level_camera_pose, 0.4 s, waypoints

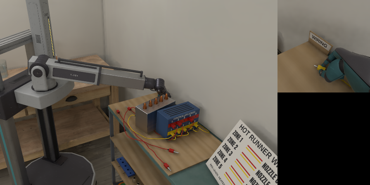R 170 1011 1712, -23 96 18, 74 5 67, 0, tips 15 40 122, 17 61 122, 6 35 84, -8 30 75, -17 31 67. Base. Camera 1884, 1 48 88, 100 -1 0
R542753678477596518574505567000t500500500i500500500m500500500r500500500l500500500 B500500500

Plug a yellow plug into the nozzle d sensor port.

R542750679479595521580505560000t503522490i503480493m501498495r500498494l502499493
